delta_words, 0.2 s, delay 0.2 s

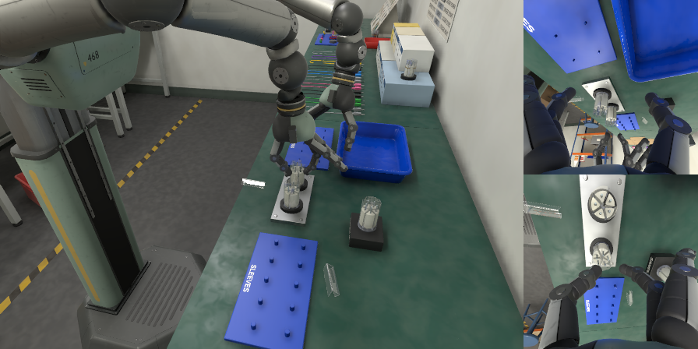R 71 444 642, 11 99 -3, 99 -11 -9, 25, tips 0 -23 146, 23 96 135, 0 20 146, -23 103 129. L 169 462 813, -23 93 -30, 80 0 -60, 105, tips 0 62 145, 23 -102 129, 0 -61 147, -23 -102 129. Base. Camera 568, -2 58 81, 100 3 0

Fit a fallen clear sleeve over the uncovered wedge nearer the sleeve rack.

R up 3 near 1 tipaway 0 close 1t500500500i500504496m500500500r500500500 L right 0 tipaway 0 open 1t500500500i500500500m500499500r500500500 B500500500
